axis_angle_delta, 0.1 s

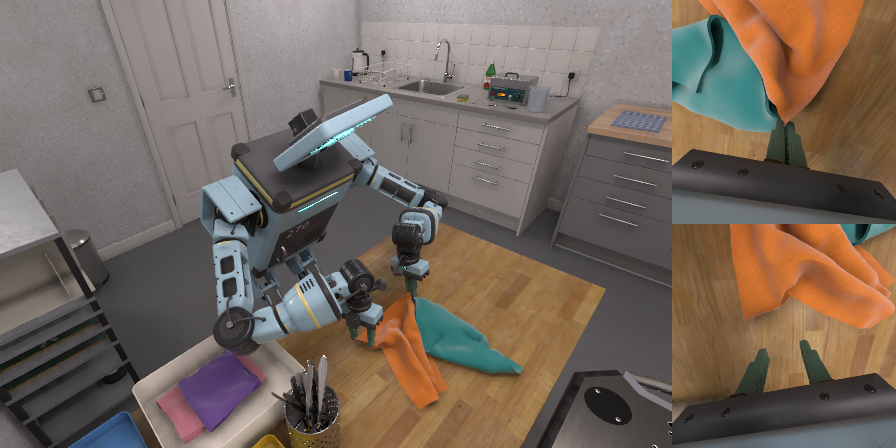R 488 -158 848, 9 0 -100, 98 18 9, 44. L 474 98 828, 18 -1 -98, -98 0 -18, 2. Base. Camera 930 -661 1651, -61 58 -54, 71 70 -4

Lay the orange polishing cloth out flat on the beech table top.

right position: 0.0 0.0 0.0
left position: -0.4 1.8 -0.6; rotation: 0.39 0.71 0.59 2.5; gripper: 0.4
base: 0.0 0.0 0.0
